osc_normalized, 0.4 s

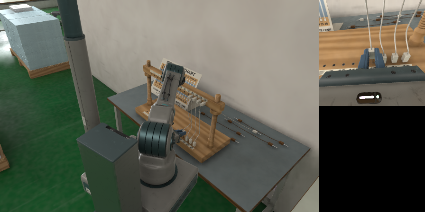R 509 138 97, 91 -24 -33, -26 -97 0, 13. Base. Camera -426 -365 977, 68 49 -55, 58 -81 0

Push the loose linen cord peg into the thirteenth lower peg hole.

[-0.006, 0.002, -0.060, -0.002, -0.004, -0.001, 1.00, 0.000, 0.000, 0.000]
